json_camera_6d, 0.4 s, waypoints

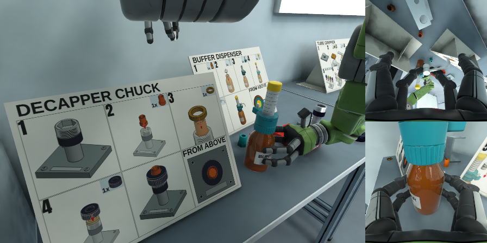R 219 72 604, -98 22 -4, -14 -46 88, 61, tips 19 -39 147, 18 38 146, -18 38 146, -18 -39 146. L -43 -239 587, 18 90 39, 28 -43 86, 126, tips 18 74 146, 18 -74 147, -18 -12 149, -18 14 150. Base. Camera 402, 3 -89 -46
{"right": {"position": [0.219, 0.072, 0.604], "rotation": [-0.171, -0.861, -0.478, -0.136, -0.460, 0.877], "gripper": 0.061, "thumb": [0.019, -0.039, 0.147], "index": [0.018, 0.038, 0.146], "middle": [-0.018, 0.038, 0.146], "ring": [-0.018, -0.039, 0.146]}, "left": {"position": [-0.043, -0.239, 0.587], "rotation": [-0.943, 0.041, 0.331, 0.283, -0.431, 0.857], "gripper": 0.126, "thumb": [0.018, 0.074, 0.146], "index": [0.018, -0.074, 0.147], "middle": [-0.018, -0.012, 0.149], "ring": [-0.018, 0.014, 0.150]}, "base": [0.000, 0.000, 0.000]}

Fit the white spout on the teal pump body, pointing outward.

{"right": {"position": [0.219, 0.072, 0.604], "rotation": [-0.171, -0.862, -0.478, -0.136, -0.459, 0.878], "gripper": 0.046, "thumb": [0.019, -0.014, 0.141], "index": [0.017, 0.000, 0.134], "middle": [-0.019, 0.000, 0.134], "ring": [-0.019, -0.001, 0.135]}, "left": {"position": [0.035, -0.239, 0.593], "rotation": [-0.944, 0.045, 0.327, 0.276, -0.435, 0.857], "gripper": 0.126, "thumb": [0.018, 0.074, 0.147], "index": [0.018, -0.074, 0.147], "middle": [-0.018, 0.001, 0.144], "ring": [-0.018, 0.001, 0.145]}, "base": [0.000, 0.000, 0.000]}
